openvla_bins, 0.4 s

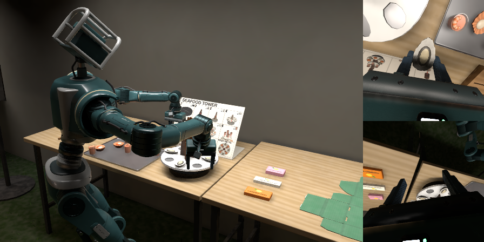R 74 178 1333, -1 80 60, -100 0 -1, 82. L -35 66 1877, -1 94 33, -88 -16 44, 44. Base. Camera 1543, 0 -95 -32

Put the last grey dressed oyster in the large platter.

128 128 128 128 128 128 191 184 139 94 127 127 126 97 128 128 128
